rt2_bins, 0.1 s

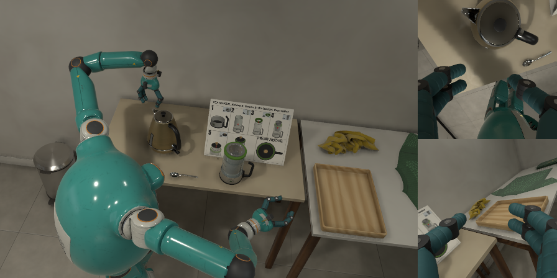R 560 -342 253, 100 5 1, 5 -94 -35, 55, tips 0 -36 145, 12 35 146, -12 35 146. L 341 382 329, -2 -1 -100, 46 -89 0, 55, tips 0 37 146, 12 -36 147, -12 -35 146. Base. Camera -202 -820 1469, 41 55 -72, 84 -53 7

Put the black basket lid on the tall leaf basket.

0 128 128 128 128 128 128 144 128 128 128 128 128 128 128 128 128 128 128 128 128 128 128 144 128 128 128 128 128 128 128 128 128 131 128 127
